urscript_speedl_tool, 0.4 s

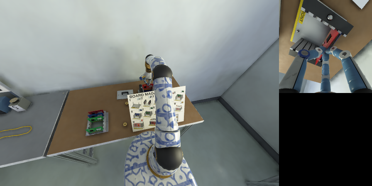R 81 630 670, 0 100 -2, -16 1 99, 0, tips 0 -8 146, 5 4 146, -6 4 145. Base. Camera 1595, 0 75 66, 100 0 0

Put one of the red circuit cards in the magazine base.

speedl(in_tool([0.000, 0.000, 0.054, 0.00, 0.00, 0.00]), a=5)
rq_move(240)
set_thumb([0.000, 0.000, 0.000])
set_index([0.000, 0.000, 0.000])
set_middle([0.000, 0.000, 0.000])
set_base([0.000, 0.000, 0.000])
